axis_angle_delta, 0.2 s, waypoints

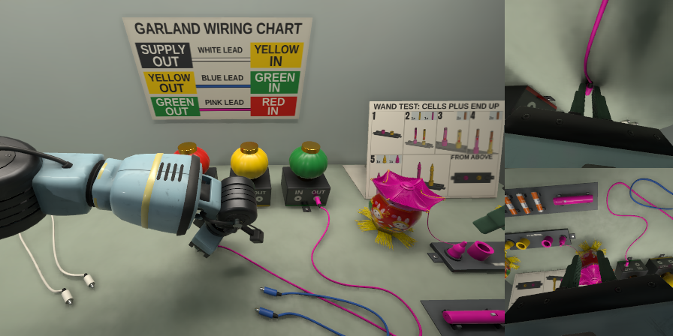R 427 -379 1022, 26 5 -97, -18 98 1, 30. L 522 123 835, 20 46 -87, -92 39 0, 13. Base. Camera 219 0 1273, 82 0 -58, 0 -100 0

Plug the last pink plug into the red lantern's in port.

right position: 0.0 0.0 0.0
left position: 0.1 0.0 -0.1; rotation: -0.80 -0.57 -0.21 0.2; gripper: 0.0
base: 0.0 0.0 0.0
